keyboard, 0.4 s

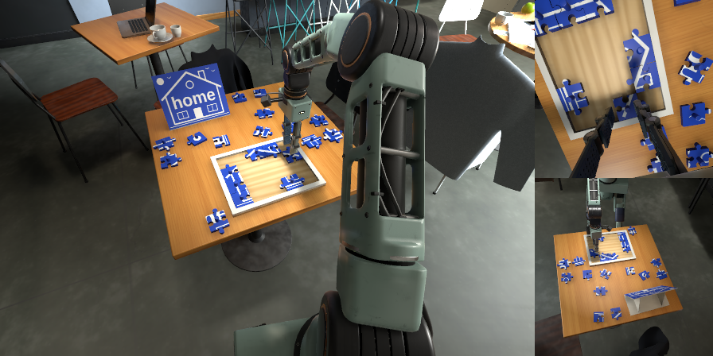R 76 582 653, 0 100 0, -38 -1 93, 40. Base. Camera 663, 0 76 65, 100 0 0

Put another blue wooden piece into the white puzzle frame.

> a57 r7 s65 e7
